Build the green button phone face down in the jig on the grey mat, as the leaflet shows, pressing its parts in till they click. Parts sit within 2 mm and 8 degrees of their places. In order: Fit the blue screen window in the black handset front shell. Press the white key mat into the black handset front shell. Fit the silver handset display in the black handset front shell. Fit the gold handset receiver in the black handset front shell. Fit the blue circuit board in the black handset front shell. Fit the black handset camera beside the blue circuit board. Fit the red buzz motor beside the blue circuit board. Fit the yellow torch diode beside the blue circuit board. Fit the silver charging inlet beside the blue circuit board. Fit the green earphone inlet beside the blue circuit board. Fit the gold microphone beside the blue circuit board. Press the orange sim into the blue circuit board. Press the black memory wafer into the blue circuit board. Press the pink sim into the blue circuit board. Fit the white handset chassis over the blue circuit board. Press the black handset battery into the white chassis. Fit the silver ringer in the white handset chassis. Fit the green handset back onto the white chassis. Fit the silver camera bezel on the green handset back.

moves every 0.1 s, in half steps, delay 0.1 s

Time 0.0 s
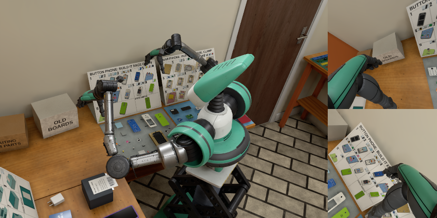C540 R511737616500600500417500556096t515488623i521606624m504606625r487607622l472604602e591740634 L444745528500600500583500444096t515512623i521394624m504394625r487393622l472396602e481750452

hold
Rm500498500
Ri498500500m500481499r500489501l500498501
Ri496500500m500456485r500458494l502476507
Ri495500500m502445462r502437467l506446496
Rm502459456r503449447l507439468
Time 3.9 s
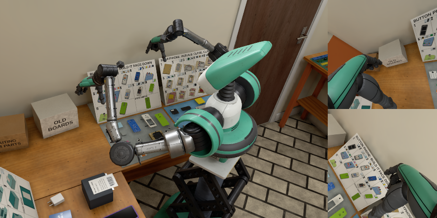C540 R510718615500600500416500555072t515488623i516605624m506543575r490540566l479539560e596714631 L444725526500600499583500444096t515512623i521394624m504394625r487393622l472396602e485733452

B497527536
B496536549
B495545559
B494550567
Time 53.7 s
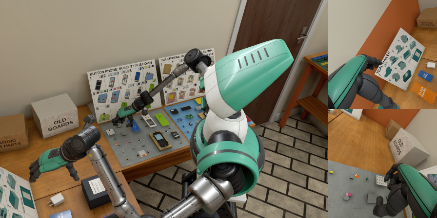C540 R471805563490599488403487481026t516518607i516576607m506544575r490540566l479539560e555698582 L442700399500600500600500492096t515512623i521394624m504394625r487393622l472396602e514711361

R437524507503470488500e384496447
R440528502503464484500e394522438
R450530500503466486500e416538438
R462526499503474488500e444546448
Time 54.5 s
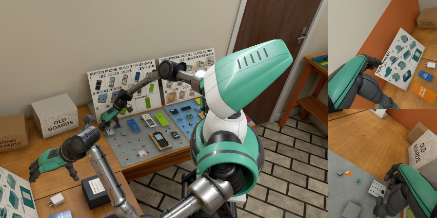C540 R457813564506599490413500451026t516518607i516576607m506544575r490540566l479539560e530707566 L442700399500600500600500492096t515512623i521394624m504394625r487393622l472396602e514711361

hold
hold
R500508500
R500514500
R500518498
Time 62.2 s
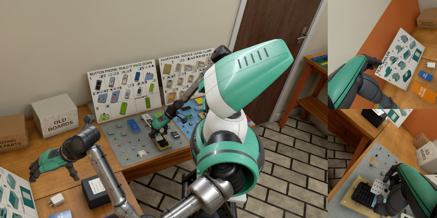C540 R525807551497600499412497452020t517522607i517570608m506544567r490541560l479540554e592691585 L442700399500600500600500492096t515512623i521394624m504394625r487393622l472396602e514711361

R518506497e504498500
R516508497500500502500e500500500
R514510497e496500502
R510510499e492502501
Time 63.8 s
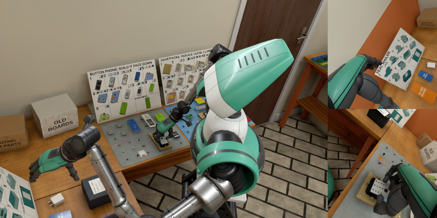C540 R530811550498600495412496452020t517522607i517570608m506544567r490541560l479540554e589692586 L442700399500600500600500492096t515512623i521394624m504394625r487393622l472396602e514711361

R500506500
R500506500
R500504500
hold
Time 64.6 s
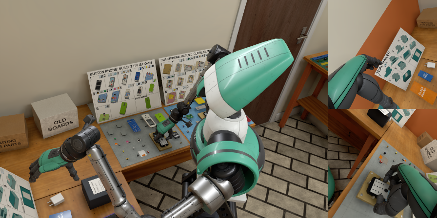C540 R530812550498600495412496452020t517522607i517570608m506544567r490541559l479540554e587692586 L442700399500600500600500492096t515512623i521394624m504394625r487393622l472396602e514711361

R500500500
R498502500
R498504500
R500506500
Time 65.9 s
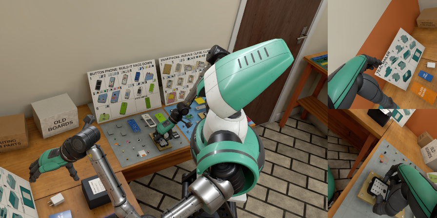C540 R530813550498600495412496452022t518521607i517572608m506544567r490542559l479540554e587693586 L442700399500600500600500492096t515512623i521394624m504394625r487393622l472396602e514711361

Rm500500506l500499504
Rt499499500i500501499m500500505r500500502l500499504
R500498500m500500504r500500502l500500503
R500496500
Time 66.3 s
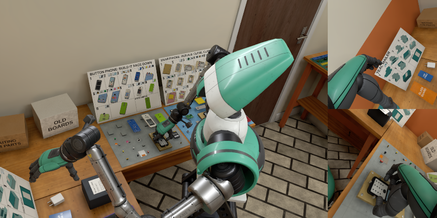C540 R530813550498600495412496452027t517518607i516576608m506544572r490541561l478539558e587693586 L442700399500600500600500492096t515512623i521394624m504394625r487393622l472396602e514711361

R500490500r500500502l501500501
R500482500l501500501
R500482500502500500500r500500502
R500490500
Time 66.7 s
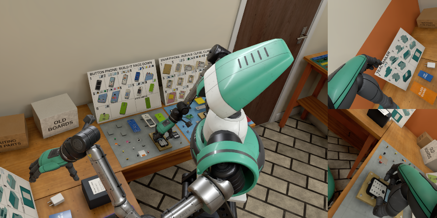C540 R530811550498600495412496452027t517518607i516575607m506544574r490541564l479539559e589691586 L442700399500600500600500492096t515512623i521394624m504394625r487393622l472396602e514711361

R500496500
Rr500499501
hold
R500486500498504500500
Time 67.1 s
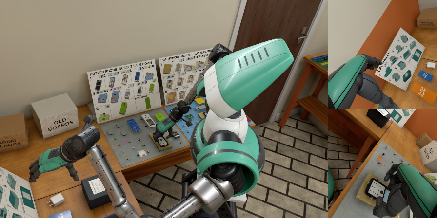C540 R530810550498600496412496452027t517518607i516575607m506544574r490541565l479539559e589691586 L442700399500600500600500492096t515512623i521394624m504394625r487393622l472396602e514711361

R500460500496510498500r500500501e523472494
R500452498496516498500e527466494
R502468498496520496500e518476497
R500482498494522498500e506484498
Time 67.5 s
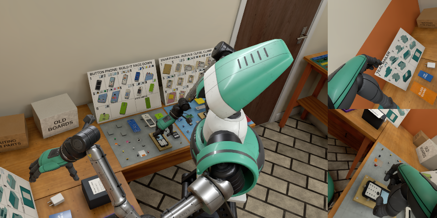C540 R530803550499600494409496459027t517518607i516575607m506544574r490541566l479539559e594686585 L442701399500600500600500492096t515512623i521394624m504394625r487393622l472396602e514711361

R502492498494526496500e496488500
R502496498494530496500e488490501
R502502498492532493500
R502500500494528496500
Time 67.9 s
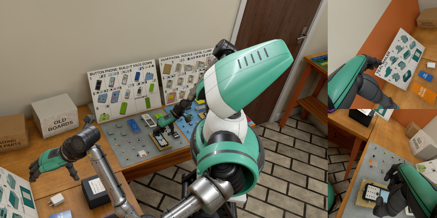C540 R531802549500599489403498478027t517518607i516575607m506544574r490541566l479539559e592684585 L442701399500600500600500492096t515512623i521394624m504394625r487393622l472396602e514711361

R502500500496518498500
R502500498498508500500
hold
hold
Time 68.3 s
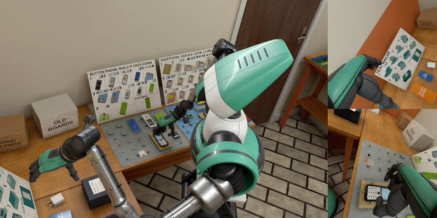C540 R531802549501599487401499489027t517518607i516575607m506544574r490541566l479539559e592683585 L442700399500600500600500492096t515512623i521394624m504394625r487393622l472396602e514711361

hold
Rt501501501i500502501
Rt522512504i499515506m500500512r500499504l500500501
Rt543532499i501534508m498520541r499504527l500499512
Rt549551485i507555495m497570548r494540552l494514536
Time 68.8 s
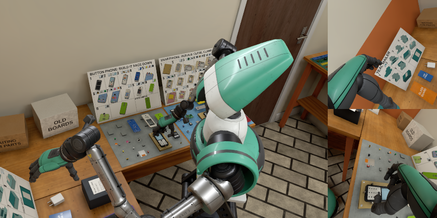C540 R531802549501599487401499489024t538529611i516591614m506544591r491539574l479538562e592683585 L442700399500600500600500492096t515512623i521394624m504394625r487393622l472396602e514711361

Rt530562471i507551484m498603518r492592535l484555541
Rt500558465i509531483m500584490r492597504l479579516
Rt487538476i506512490r498565479l483564492
Rt490516490i503501499m501509492r500523483l493530485
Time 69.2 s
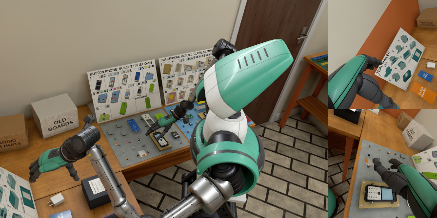C540 R531802549501599487401499489030t564598576i525642599m504646609r481638604l459611596e592683585 L442700399500600500600500492096t515512623i521394624m504394625r487393622l472396602e514711361

Rt495499503i496483515m500487509r501501499l499507494
Rt495482512i490452529m500440518r502462520l503486509
Rt485468514i491422525m501405490r506414508l511448512
Rt473457506i496425511m502417461r507408471l518425485
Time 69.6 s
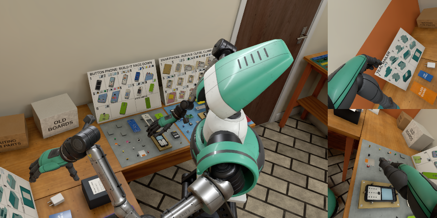C540 R531802549501599487401499489000t553586586i517598626m504586624r484601620l462598602e592683585 L442700399500600500600500492096t515512623i521394624m504394625r487393622l472396602e514711361

Rt469459495i500455500m502457451r506439448l516440461
Rr503480463l512474459
Rt489487495
Ri500498499m500500497r500500494
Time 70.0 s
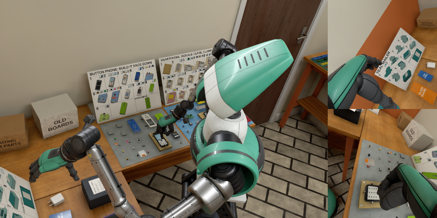C540 R531802549501599487401499489000t524547581i517553626m506544575r490540571l478538561e592683585 L442700399500600500600500492096t515512623i521394624m504394625r487393622l472396602e514711361

R500500500500504500500t497498499i501495499l500500498
R502500500500510504500t498498499
R502502500501516508500i500496499
R504504500503524512500i500499500
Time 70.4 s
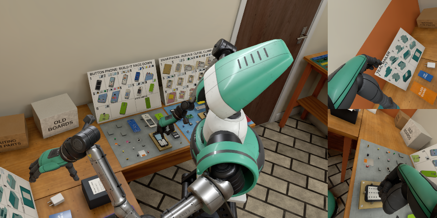C540 R531802549497599487400497495000t521545580i517548625m506544574r490540566l478538560e592684585 L441700399500600500600500492096t515512623i521394624m504394625r487393622l472396602e514711361

R504508498505530516500
R504508498507532517500
R504508498507532517500
R504508498507532517500
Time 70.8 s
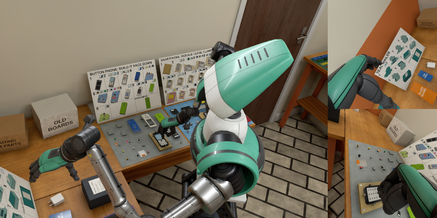C540 R531804549484598493403485517000t521544580i517548625m506544574r490540566l478538560e589689586 L442700399500600500600500492096t515512623i521394624m504394625r487393622l472396602e514711361

R504510496509532515500
R504510496511532515500
R502508498511534515500
R502506498511534513500
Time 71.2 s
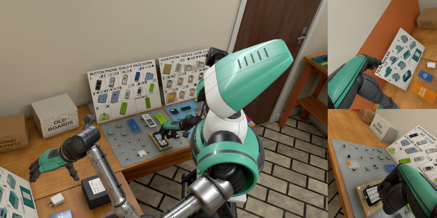C540 R531805549472596504411473538000t521544580i517548625m506544574r490540566l478538560e583698586 L442700399500600500600500492096t515512623i521394624m504394625r487393622l472396602e514711361

R502504496511532513500
R502502496513532513500
R502502496515534511500
R500502494515534511500
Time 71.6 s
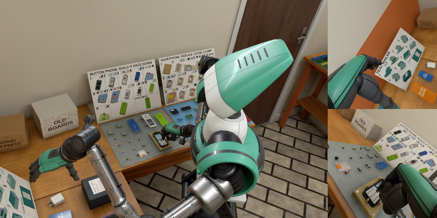C540 R532806549467592519425462554000t521544580i517548625m506544574r490540566l478538560e576710584 L442700399500600500600500492096t515512623i521394624m504394625r487393622l472396602e514711361

R498506494513530509500
R498514496512524507500
R500516498508518505500
hold
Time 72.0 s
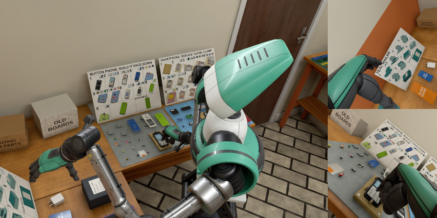C540 R532808549466589532438454563000t521544580i517548625m506544574r490540566l478538560e570721580 L441700399500600500600500492096t515512623i521394624m504394625r487393622l472396602e514711361

R500502500502502500500
hold
hold
R498506500
R498514500
